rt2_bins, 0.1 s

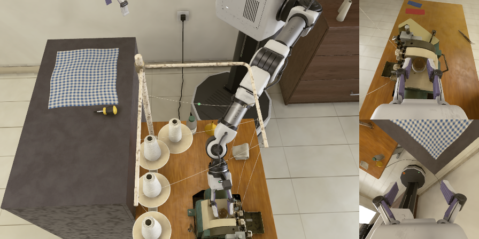R 585 -277 469, 0 9 -100, -5 -99 -9, 96. L 827 469 194, 49 62 -61, 78 -63 -1, 38. Camera 1110 535 1196, -38 -36 -85, -68 73 0

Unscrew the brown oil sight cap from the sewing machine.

0 128 128 128 128 128 128 0 128 128 128 128 129 113 155
